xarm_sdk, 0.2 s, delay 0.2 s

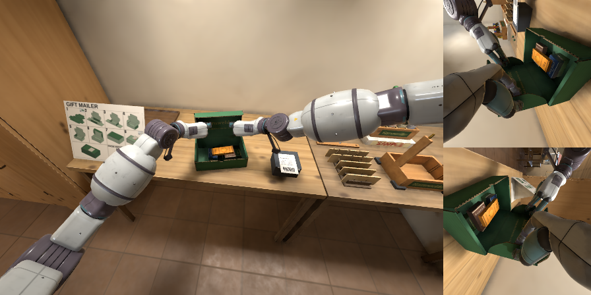R 822 -165 956, 86 -4 -51, 5 100 0, 0, tips 20 45 152, 25 63 154, 7 66 151. L 825 43 960, 86 3 -50, -3 100 0, 4, tips 25 -47 151, 33 -65 154, 6 -78 152. Base. Head -6 45. Camera 192 -8 1455, 70 -7 -71, -10 -99 0
right.set_servo_cartesian([822.0, -165.1, 956.0, 179.5, 59.6, 176.6])
right.set_gripper_position(0)
right.move_thumb(20.0, 45.2, 152.1)
right.move_index(25.2, 63.0, 153.6)
right.move_middle(6.7, 65.7, 150.7)
left.set_servo_cartesian([825.2, 42.6, 959.6, 179.9, 59.9, -178.4])
left.set_gripper_position(26)
left.move_thumb(24.6, -47.2, 151.3)
left.move_index(33.0, -65.0, 154.4)
left.move_middle(6.0, -77.6, 151.5)
base.move(0.0, 0.0, 0.0)
head.move(-5.9, 45.1)

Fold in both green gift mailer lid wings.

right.set_servo_cartesian([818.5, -163.5, 955.5, 179.7, 60.5, 177.2])
right.move_thumb(23.3, 67.1, 144.2)
right.move_index(29.2, 45.0, 145.8)
right.move_middle(6.7, 65.6, 150.7)
left.set_servo_cartesian([820.2, 41.0, 955.7, 180.1, 60.6, -178.8])
left.set_gripper_position(0)
left.move_thumb(23.6, -66.9, 143.8)
left.move_index(29.0, -47.0, 145.4)
left.move_middle(6.0, -76.6, 151.5)
base.move(0.1, 0.1, 0.0)
